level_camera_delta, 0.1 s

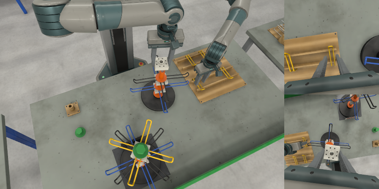R 89 631 499, -1 100 0, -100 -1 -9, 57. L 344 892 568, 0 100 0, -92 0 -40, 38. Base. Camera 944, 1 88 47, 100 -1 0

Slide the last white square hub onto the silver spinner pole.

R516503508500489499490 L499500500 B500500500
